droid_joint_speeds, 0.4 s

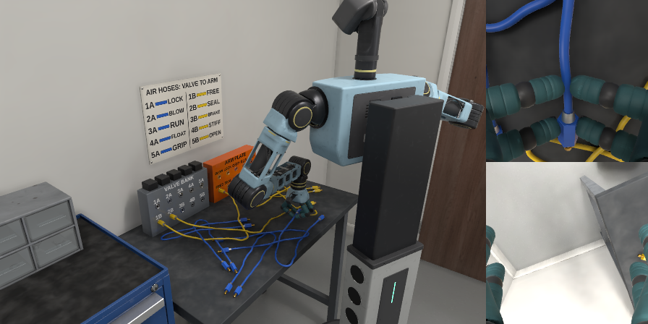R joints -40 65 32 136 69 -97 -61, 302 -365 1031, 0 0 -100, 0 100 0, 112, tips 19 -66 131, 19 66 131, -19 66 131, -19 -66 131. L joints 9 31 -65 117 21 -91 -81, 248 78 839, 0 0 -100, 85 52 0, 2, tips 19 9 109, 19 -9 108, -19 -12 107, -19 14 108. Torso joints 832. Base. Camera -719 779 1549, 83 -41 -37, -45 -90 -2

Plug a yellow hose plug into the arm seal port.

[0.00, 0.00, 0.00, 0.00, 0.00, 0.00, 0.00, 0.00, 0.000, 0.000, 0.000, 0.000, 0.000, 0.000, 0.000, 0.000, 0.000, 0.000, 0.000, 0.000, -0.01, -0.02, -0.11, -0.13, -0.07, 0.16, -0.10, 1.00, 0.000, 0.000, 0.000, 0.000, 0.000, 0.000, 0.000, 0.000, 0.000, 0.000, 0.000, 0.000, 0.000, 0.000, 0.000, 0.000]
